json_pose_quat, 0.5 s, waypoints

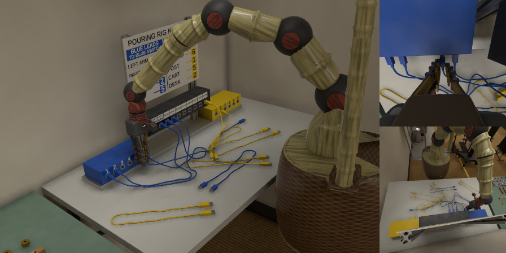R 710 84 65, 0 0 -100, -26 -96 0, 14. Base. Camera -66 1212 864, 40 -80 -44, -90 -42 -6
{"arm": {"position": [0.710, 0.084, 0.065], "rotation": [0.001, 0.991, -0.133, 0.000], "gripper": 0.014}, "base": [0.000, 0.000, 0.000]}

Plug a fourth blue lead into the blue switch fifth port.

{"arm": {"position": [0.717, 0.082, 0.064], "gripper": 0.008}}
